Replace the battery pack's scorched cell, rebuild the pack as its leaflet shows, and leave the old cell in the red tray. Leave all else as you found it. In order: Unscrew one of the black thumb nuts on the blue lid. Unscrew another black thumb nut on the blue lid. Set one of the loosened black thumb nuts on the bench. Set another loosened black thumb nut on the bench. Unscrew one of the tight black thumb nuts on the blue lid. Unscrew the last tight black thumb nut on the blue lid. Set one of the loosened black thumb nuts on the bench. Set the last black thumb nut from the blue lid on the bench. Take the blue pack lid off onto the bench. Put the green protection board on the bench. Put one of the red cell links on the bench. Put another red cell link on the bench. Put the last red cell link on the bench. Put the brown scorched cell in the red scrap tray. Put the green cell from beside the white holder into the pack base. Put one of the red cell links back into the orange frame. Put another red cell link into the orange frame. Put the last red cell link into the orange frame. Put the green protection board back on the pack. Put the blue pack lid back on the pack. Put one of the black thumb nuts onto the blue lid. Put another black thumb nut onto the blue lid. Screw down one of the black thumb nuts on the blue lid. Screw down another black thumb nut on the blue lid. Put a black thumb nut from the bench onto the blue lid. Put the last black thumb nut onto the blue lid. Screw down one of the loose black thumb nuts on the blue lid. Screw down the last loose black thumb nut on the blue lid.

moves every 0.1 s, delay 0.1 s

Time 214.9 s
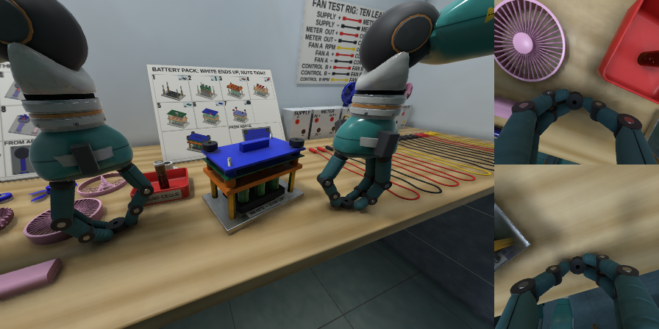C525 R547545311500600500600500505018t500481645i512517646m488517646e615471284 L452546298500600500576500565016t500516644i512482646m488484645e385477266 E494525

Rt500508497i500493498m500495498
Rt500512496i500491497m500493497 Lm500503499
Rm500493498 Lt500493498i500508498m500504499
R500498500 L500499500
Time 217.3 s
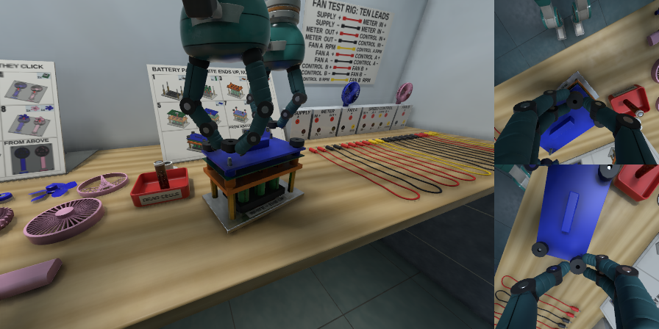C525 R514514334500600500417500556017t500482645i512516646m488516646e581462302 L496514301500600500401500516016t500517645i512482647m488484646e422462290 E494525

hold
Lt500493497i500508497
hold
R501502500 L499501500
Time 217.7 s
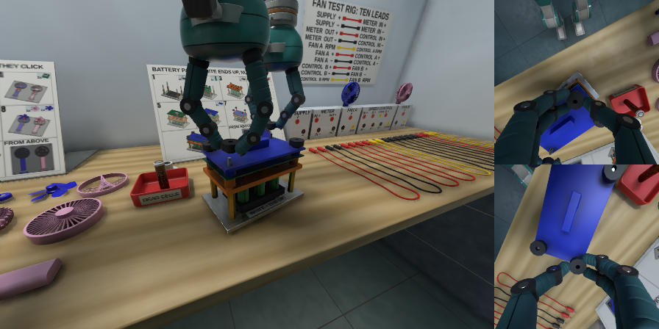C525 R514514334500600500417500555017t500482645i512516646m488516646e581462302 L496514301500600500401500517016t500517645i512482647m488484646e422462290 E494525

R501504500 L498503500
R501505500 L498504500
R500505500 L499503500
R500506500 L499502500
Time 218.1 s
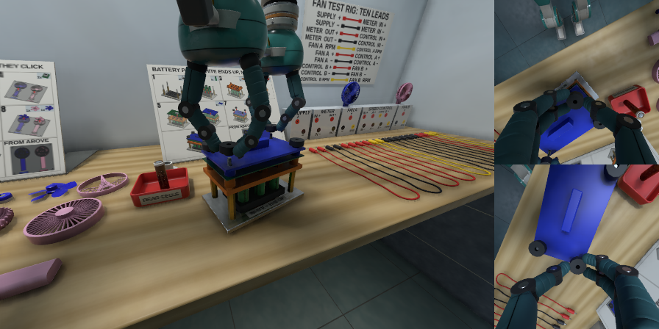C525 R515516334500600500417500555017t500482645i512516646m488516646e581463302 L495515301500600500401500517016t500517645i512482646m488484646e422463289 E494525

R500506500500500501500 L499502500
R500505499 L500503500
R501503500 L500504501
L500505501
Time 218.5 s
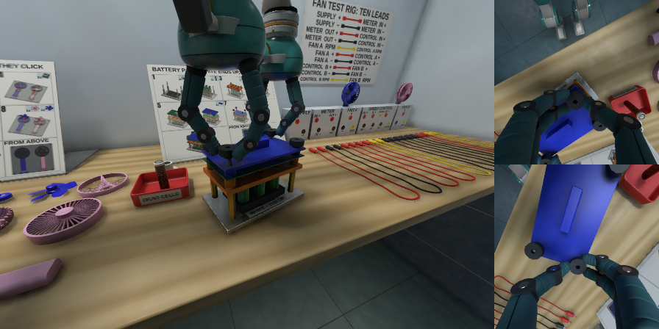C525 R514518334499600500417499555017t500482645i512516646m488517646e582464302 L495517302500600500401500517016t500517645i512482646m488484646e421464289 E494525

L500506500
Lt500492497i500508497m500504498
R500500500 L500499501t500490496i500509497m500505498
L500498501m500504499
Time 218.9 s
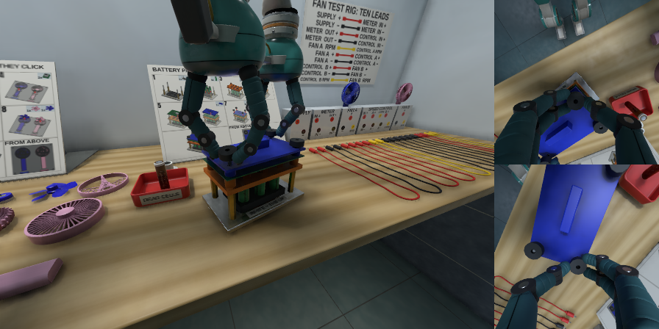C525 R515518334500600500417500555017t500483645i512516646m488517646e582464302 L495517302500600500401500517016t500517645i512483646m488485645e421464289 E494525

hold
hold
hold
hold
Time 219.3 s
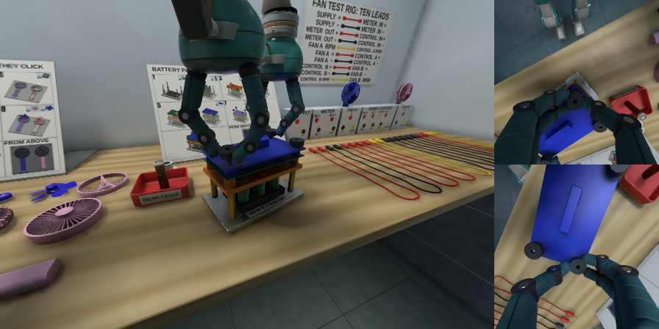C525 R515518334500600500417500555017t500483645i512516646m488517646e582464302 L495517302500600500401500517016t500517645i512482646m488484646e421464289 E494525

Lt500493498i500508498m500503499
L501498500
hold
L500501499
L500504499
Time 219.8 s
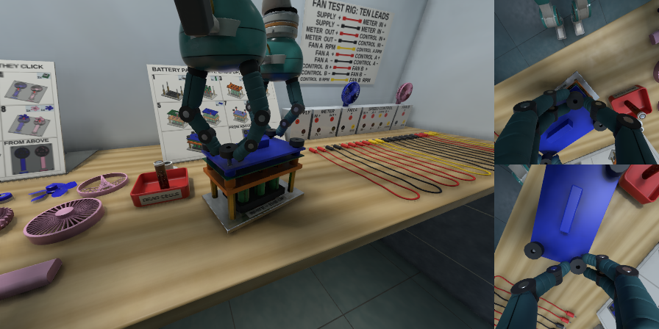C525 R515518334500600500417500555017t500483645i512516646m488517646e582464302 L495517302500600500401500517016t500517645i512482647m488484646e421464289 E494525

L500506499
L500505500
hold
L500501499t500492497m500505498
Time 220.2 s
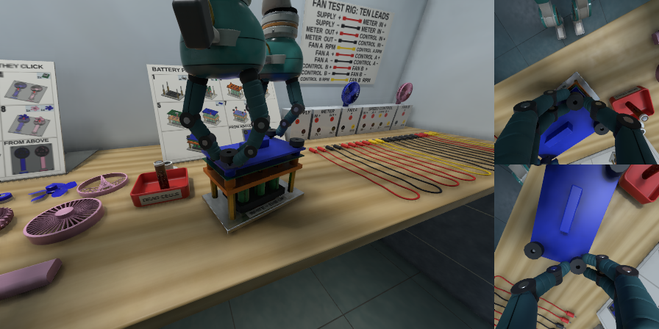C525 R514518334500600500417500555017t500483645i512516646m488517646e582464302 L495519302500600500401500517016t500517645i512482647m488484646e421465289 E494525

Lt500491497i500509497
Lt500490496i500510496m500506497
R500500500500513500500 L500500499499513500500t500489496m500507498
R500501499500537500500 L500499499499537500500
R500501499500554500500 L500499500500555500500m500506498
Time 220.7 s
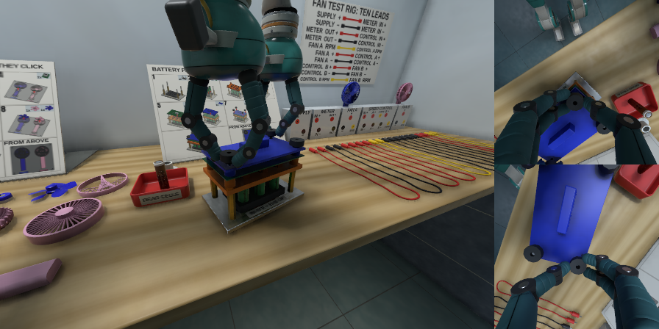C525 R514518334499600500433500574017t500483645i512516646m488517646e582464302 L495519302500600500408500540016t500517645i512483646m488484646e421465289 E494525

R500501499500560500500 L500499500500561500500
R499501499500560500500 L500499500500561500500
R499501499499560500500 L500499500500561500500
R500501499499560500500 L500499499500561500500
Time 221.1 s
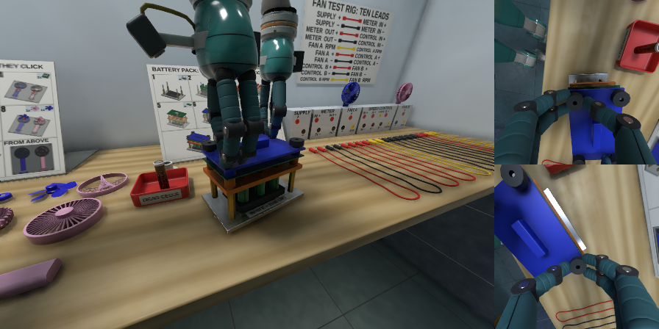C525 R514518334500600500515500599017t500483645i512516646m488517646e582464302 L495519302500600500473500596016t500516645i512483646m488484646e422465290 E494525

R500501499500560500500 L500499499500561500500
R500501499500560500500 L499499499500562500500
R500501500499561500500 L499499499500562500500
R499501500499560500500 L499499499500561500500
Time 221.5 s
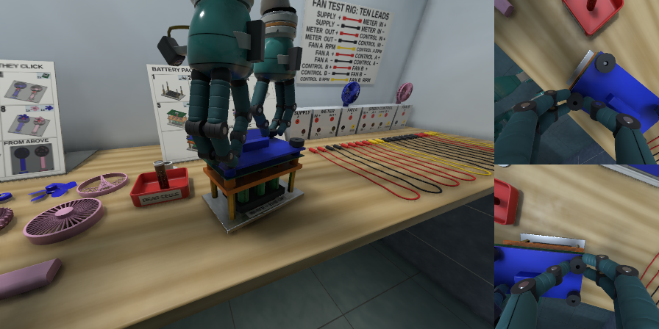C525 R514518334499600500586501550017t500482645i512516646m488516646e581465302 L496519302500600500559500581016t500517645i512483646m488485646e422466290 E494525

R499501500500560500500 L499499499500561500500
R500500500500561500500e500497500 L499499498500562500500
R500501500499560500500 L499498498500561500500
R500501500499561500500 L498498499500562500500
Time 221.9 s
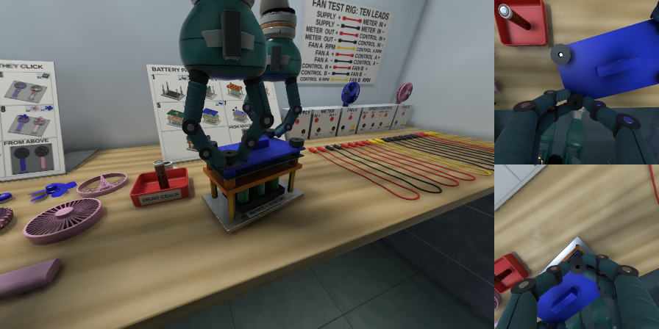C525 R514518335499600500593501464017t500482645i512516646m488516646e581464302 L496519301500600500600500504016t500517645i512483646m488485646e422466289 E494525

R500501500500560500500 L498498499500561500500
R500501500500560500500 L498498499500561500500
R500500500499560500500 L498498499500561500500
R500500500499561500500 L498498499500561500500
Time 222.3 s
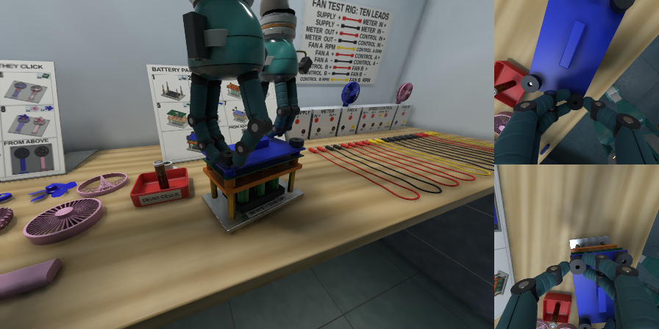C525 R514518335499600500531500405017t500482645i512516646m488516646e581464302 L495519301500600500566500425015t500517645i512483646m488485646e422466289 E494525

R500501499500561500500 L498498499500562500500
R501501499500560500500 L498498499500561500500
R501501499500560500500 L498498499500561500500
R501501499499560500500t500511496i500494498m500493498 L498498500500561500500
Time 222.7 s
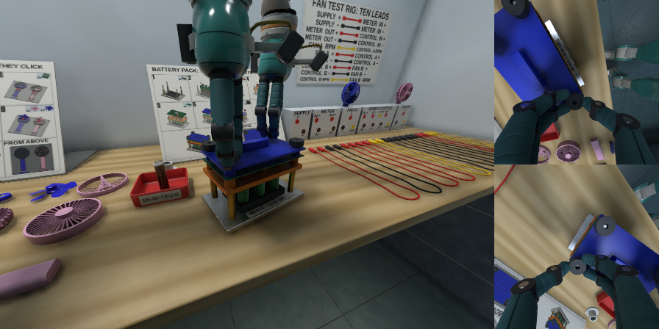C525 R514518335499600500445500417016t500482645i512515646m488516646e582465302 L495519301500600500482500402015t500516645i512482646m488484646e421466289 E494525

R500500499499560500500e501497500 L498499500500561500500
R500500498500560500500 L498499501500561500500e497496499
R500501498500560500500 L498498501500561500500
R500501499500547500500t500505498i500497499m500496499 L499498501500547500500t500495499i500505499m500504499
